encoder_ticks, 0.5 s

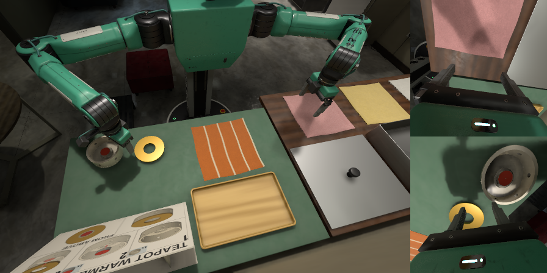R joints 88 77 -87 117 -90 91 -95, 478 -418 79, -1 -1 -100, -71 -70 1, 62. L joints 89 73 -79 123 95 -98 -39, 458 357 135, 0 0 -100, 100 0 0, 110. Torso joints 528. Base. Camera 877 -215 711, -51 15 -85, 22 97 4
3045,2927,1057,3375,1020,3086,962,62,3062,2878,1145,3448,3129,932,1599,110,528,0,0,2048

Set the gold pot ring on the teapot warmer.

3040,2775,1035,3390,1003,3065,1129,62,3075,2879,1134,3450,3133,933,1600,110,527,0,0,2048
